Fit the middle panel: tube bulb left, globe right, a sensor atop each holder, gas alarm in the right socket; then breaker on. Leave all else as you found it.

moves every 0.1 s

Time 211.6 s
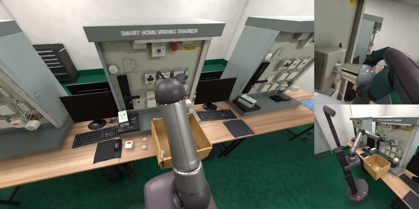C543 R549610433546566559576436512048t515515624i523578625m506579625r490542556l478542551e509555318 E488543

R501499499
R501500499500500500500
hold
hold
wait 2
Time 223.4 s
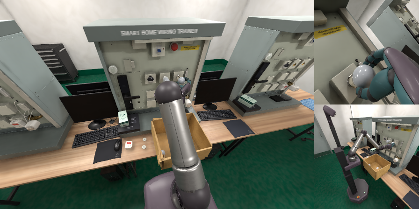C543 R549611433481499598594471518050t514513624i524578625m506578625r490543556l478542551e510561324 E488543

R502499498485500568500
R501499498486500565500e528465461
R501498498490500545500
hold
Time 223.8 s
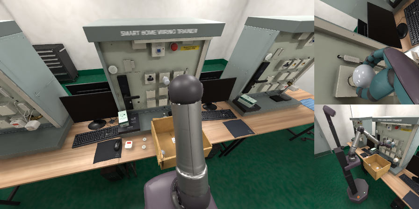C543 R549611433481499598591538518050t514514624i524579625m506578625r490543556l478542551e519548311 E488543

hold
R502498498499500500500
hold
hold
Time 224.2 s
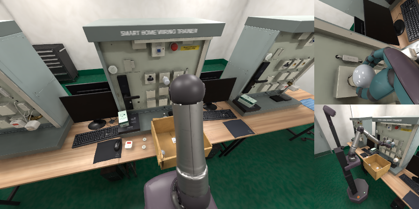C543 R549611433481500598589543517050t514514624i524579625m506578625r490543556l478542551e520547309 E488543

R502499498499500503500t502511499i499494499m500493499
R502499498499500505500t501504500i500498500m500498500
R502499498501500495500t500499500i500501500m500501500
R502499498504500480500t500497500i500503500m500503500
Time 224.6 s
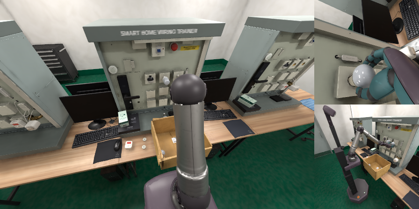C543 R549611433481500598589543517052t515513624i524581625m505580626r490543556l478542551e520547309 E488543

R503499499508500459500t500495500i500504500m500505500
R502499499511501443500t500490500i500510500m500511500r500500503l500499504e472530533
R502500499513501434500t500493500i500508500m501510499r500499504l500499503
R501499499514500431500i500505500m501505500r500498507l501498506
